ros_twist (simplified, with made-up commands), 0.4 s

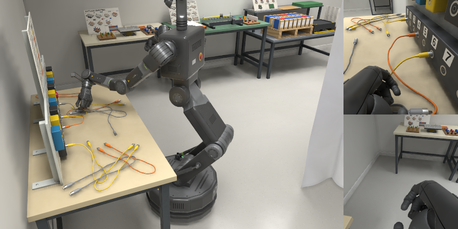R 430 -304 235, 43 36 -83, 64 -77 0, 12, tips 17 28 106, 17 66 108, 6 44 74, -10 40 66, -21 39 60. L 544 342 37, 31 46 -83, 83 -56 0, 12, tips 17 -28 107, 18 -66 108, 6 -43 74, -10 -40 66, -21 -39 60. Base. Camera -698 1547 880, 39 -78 -48, -90 -44 -2

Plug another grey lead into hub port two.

right_twist: {linear: {x: -0.001, y: 0.000, z: 0.000}, angular: {x: 0.00, y: 0.00, z: 0.00}}
right_gripper: {position: 0.012}
right_thumb: {thumb_x: 0.000, thumb_y: 0.000, thumb_z: 0.000}
right_index: {index_x: 0.000, index_y: 0.000, index_z: 0.000}
right_middle: {middle_x: 0.000, middle_y: 0.000, middle_z: 0.000}
right_ring: {ring_x: 0.000, ring_y: 0.000, ring_z: 0.000}
right_little: {little_x: 0.000, little_y: 0.000, little_z: 0.000}
left_twist: {linear: {x: -0.036, y: -0.035, z: 0.078}, angular: {x: -0.06, y: 0.07, z: -0.82}}
left_gripper: {position: 0.012}
left_thumb: {thumb_x: 0.000, thumb_y: 0.000, thumb_z: 0.000}
left_index: {index_x: 0.000, index_y: 0.000, index_z: 0.000}
left_middle: {middle_x: 0.000, middle_y: 0.000, middle_z: 0.000}
left_ring: {ring_x: 0.000, ring_y: 0.000, ring_z: 0.000}
left_little: {little_x: 0.000, little_y: 0.000, little_z: 0.000}
cmd_vel: {linear: {x: 0.000, y: 0.000}, angular: {z: 0.000}}
